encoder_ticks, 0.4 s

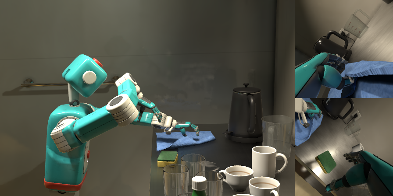R joints 123 15 -76 106 -99 104 -92, 327 23 169, 0 0 -100, 100 0 0, 63, tips 10 -8 81, 14 69 82, 3 70 83, -8 70 80, -19 69 68. L joints 68 60 -63 92 22 -33 58, 507 238 33, 57 -2 -82, -82 2 -57, 27, tips 10 -13 82, 14 -49 83, 3 -49 83, -8 -49 80, -19 -51 72. Torso joints 258. Camera 377 -1461 564, -4 98 -21, 100 3 -3
3442,2222,1186,3254,925,3227,1003,63,10,-8,81,14,69,82,3,70,83,-8,70,80,-19,69,68,2824,2727,1328,3098,2301,1674,2702,27,10,-13,82,14,-49,83,3,-49,83,-8,-49,80,-19,-51,72,258

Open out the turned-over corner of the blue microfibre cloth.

3442,2222,1186,3254,925,3227,1003,63,10,-8,81,14,69,82,3,70,83,-8,70,80,-19,69,68,2829,2728,1328,3102,2307,1669,2698,11,10,-20,82,14,-39,83,3,-40,83,-8,-39,80,-18,-43,72,258
